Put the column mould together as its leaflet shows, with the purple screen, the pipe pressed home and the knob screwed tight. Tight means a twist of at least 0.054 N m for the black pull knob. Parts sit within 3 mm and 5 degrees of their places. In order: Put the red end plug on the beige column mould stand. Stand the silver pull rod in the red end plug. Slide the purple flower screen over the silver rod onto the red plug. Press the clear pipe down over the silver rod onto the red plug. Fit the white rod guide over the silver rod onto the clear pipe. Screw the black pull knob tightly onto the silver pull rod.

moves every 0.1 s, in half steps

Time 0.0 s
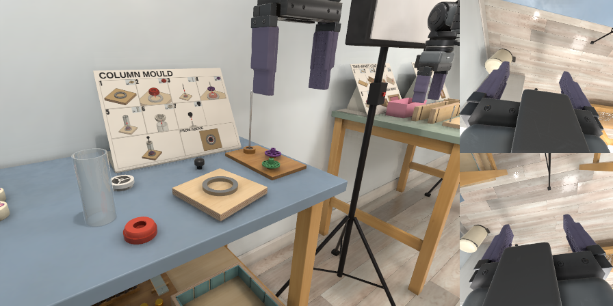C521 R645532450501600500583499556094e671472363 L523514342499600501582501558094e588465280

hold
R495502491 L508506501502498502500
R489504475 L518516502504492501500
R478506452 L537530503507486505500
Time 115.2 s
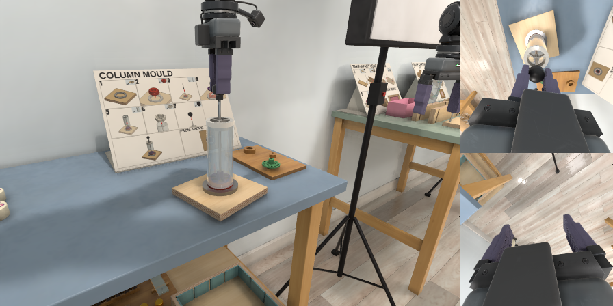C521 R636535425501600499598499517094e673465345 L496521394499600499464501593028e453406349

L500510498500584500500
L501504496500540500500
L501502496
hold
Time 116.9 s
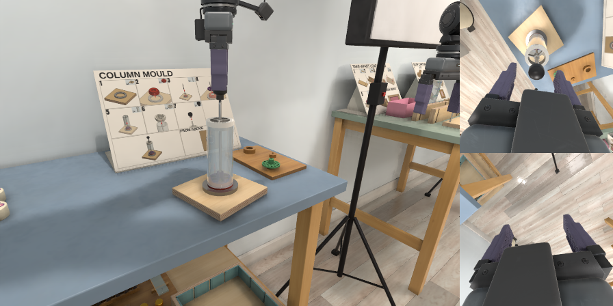C521 R636535425501600499598499517094e673465345 L496518393499600500501500600070e453403348

L506442497
L513438494
L519440494
L519450494
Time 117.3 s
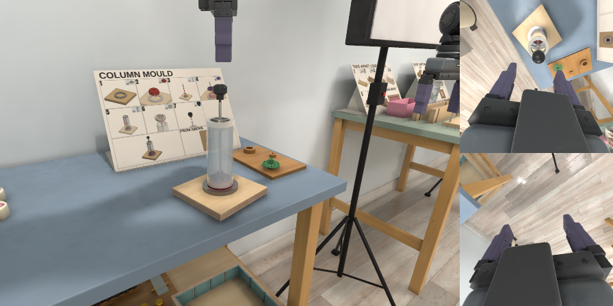C521 R636535425501600499598499517094e673465345 L499504392499600500501500600070e452397346

L513462494
L506480497
hold
hold
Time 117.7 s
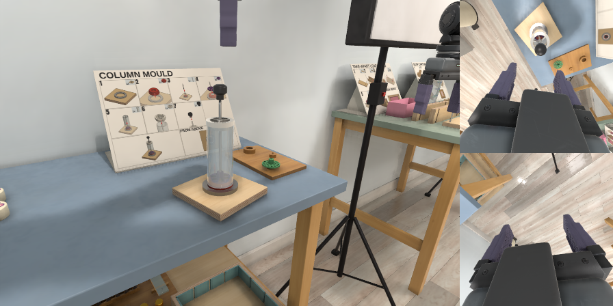C521 R636535425501600499598499517094e673465345 L500499392499600500501500600070e452395345

hold
hold
hold
hold
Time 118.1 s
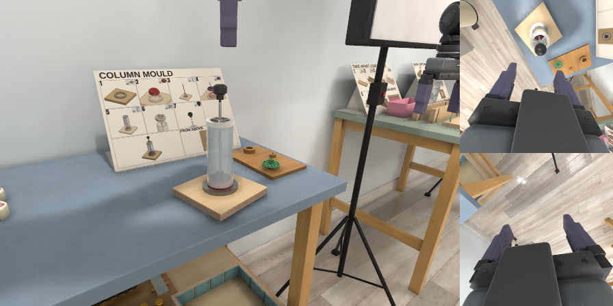C521 R636535425501600499598499517094e673465345 L501499392499600500501500600070e452395346

hold
hold
hold
hold
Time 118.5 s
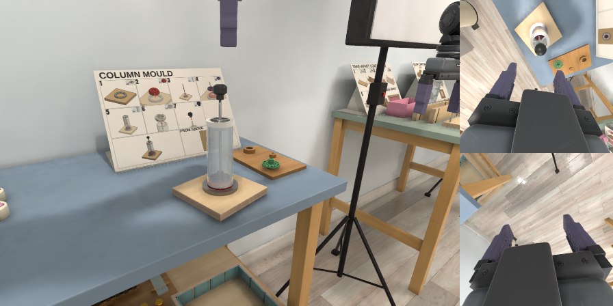C521 R636535425501600499598499517094e673465345 L501499392499600500501500600070e452395346

done
